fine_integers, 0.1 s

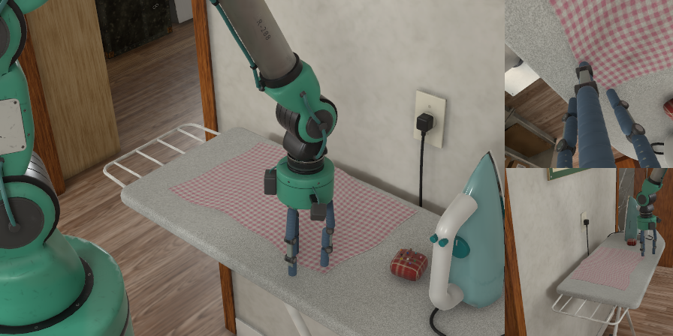R 469 -189 910, -6 -1 -100, 99 14 -6, 60. Camera -362 -940 1845, 58 61 -55, 70 -71 -6
46892,-18871,90953,-20295,-23420,760,5998

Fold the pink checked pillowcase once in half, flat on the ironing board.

46898,-18872,90122,-20307,-23445,741,5995
